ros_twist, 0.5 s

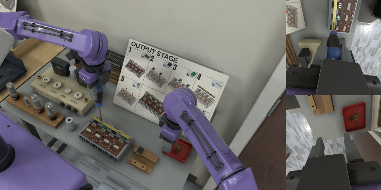R 428 -221 973, 0 0 -100, 100 2 0, 46. L 413 71 1041, -1 2 -100, -100 6 1, 29. Base. Camera 10 -355 1709, 55 33 -76, 56 -83 4

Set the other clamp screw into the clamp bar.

right_twist: {linear: {x: 0.000, y: 0.000, z: 0.000}, angular: {x: 0.00, y: 0.00, z: 0.00}}
right_gripper: {position: 0.046}
left_twist: {linear: {x: -0.001, y: -0.001, z: 0.000}, angular: {x: -0.01, y: 0.01, z: -2.22}}
left_gripper: {position: 0.000}
cmd_vel: {linear: {x: 0.000, y: 0.000}, angular: {z: 0.000}}
